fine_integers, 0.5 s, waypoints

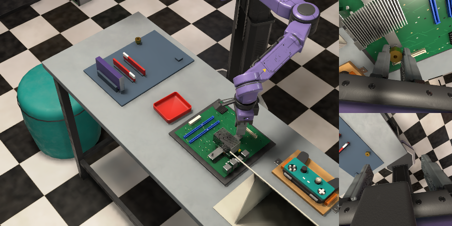R 544 -40 333, 0 0 -100, 0 -100 0, 94. L 246 718 89, 0 0 -100, -23 -97 0, 24. Base. Camera 733 1596 1325, -17 -62 -76, -96 27 0
54372,-4034,33332,31413,1,8,9400,24646,71795,8858,31204,-3608,6,2357,0,0,0

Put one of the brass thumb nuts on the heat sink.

54400,-4088,33297,31418,-1,-1,9400,24742,71812,7169,31212,-3608,11,1750,29,0,10
